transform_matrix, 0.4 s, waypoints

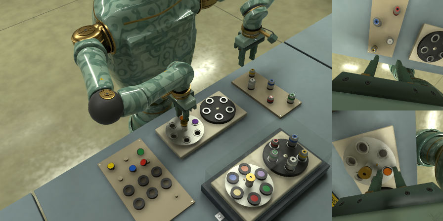R 325 -66 900, 0 0 -100, -100 0 0, 30. L 316 261 985, -1 0 -100, 0 -100 0, 47. Camera 936 -494 1764, -58 34 -74, 58 81 -8
right matrix: -0.003 -1.000 -0.001 0.325 -1.000 0.003 -0.001 -0.066 0.001 0.001 -1.000 0.900; gripper: 0.030
left matrix: 1.000 -0.001 -0.006 0.316 -0.001 -1.000 0.001 0.261 -0.006 -0.001 -1.000 0.985; gripper: 0.047

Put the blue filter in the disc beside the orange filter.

right matrix: -0.003 -1.000 -0.001 0.325 -1.000 0.003 -0.002 -0.072 0.002 0.001 -1.000 0.936
left matrix: 1.000 -0.001 -0.005 0.316 -0.001 -1.000 0.001 0.261 -0.006 -0.001 -1.000 0.985
